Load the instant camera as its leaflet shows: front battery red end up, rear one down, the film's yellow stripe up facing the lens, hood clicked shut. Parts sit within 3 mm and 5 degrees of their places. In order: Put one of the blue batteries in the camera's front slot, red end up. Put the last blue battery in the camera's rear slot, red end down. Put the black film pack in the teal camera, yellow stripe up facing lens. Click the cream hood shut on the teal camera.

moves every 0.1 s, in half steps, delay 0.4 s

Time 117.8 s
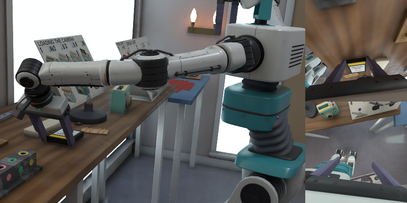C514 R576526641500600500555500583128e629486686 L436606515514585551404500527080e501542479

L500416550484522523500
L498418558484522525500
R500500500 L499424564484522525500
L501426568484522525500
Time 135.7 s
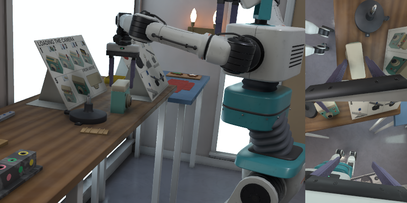C514 R576526641500600500555500583128e629486686 L473587627500600501400500509072e494521554

L500416500
L502404500
L500414500
L500436500
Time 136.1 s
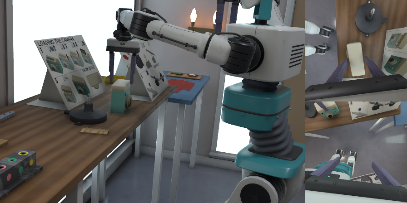C514 R576526641500600500555500583128e629487686 L473580627500600501400500509072e494518554

L500466500
hold
L500500500
hold
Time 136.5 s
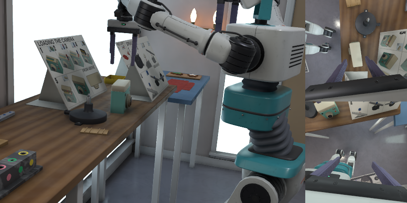C514 R576526641500600500555500583128e629487686 L473561627500600501400500509072e498510557

hold
hold
hold
hold
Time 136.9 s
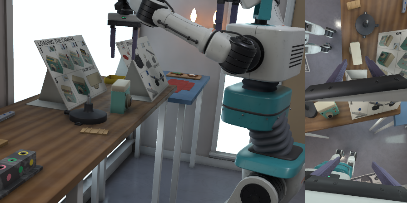C514 R576526641500600500555500583128e629487686 L473557627500600501400500509072e500508558

hold
hold
hold
hold
